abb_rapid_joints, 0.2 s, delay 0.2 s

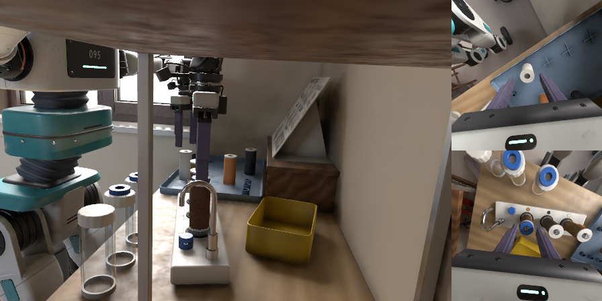R joints 108 30 -108 89 106 -82 36, 499 -143 184, 0 0 -100, -34 94 0, 52. L joints 101 84 -102 138 -90 88 -144, 292 316 143, 0 -1 -100, 30 95 -1, 70. Torso joints 379. Base. Camera 707 -806 381, -23 95 -21, 97 24 5
T_ROB_R: MoveAbsJ [107.8,29.6,-108.3,89.3,105.8,-81.5,36.2], vmax, fine, tool0;
T_ROB_R: g_MoveTo 52.0;
T_ROB_L: MoveAbsJ [100.7,84.4,-101.5,138.5,-89.7,88.4,-143.5], vmax, fine, tool0;
T_ROB_L: g_MoveTo 70.0;
Set_torso [378.9];
Set_base [0.0,0.0,0.0];

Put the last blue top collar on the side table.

T_ROB_R: MoveAbsJ [106.7,29.9,-108.7,89.6,104.8,-80.5,36.3], vmax, fine, tool0;
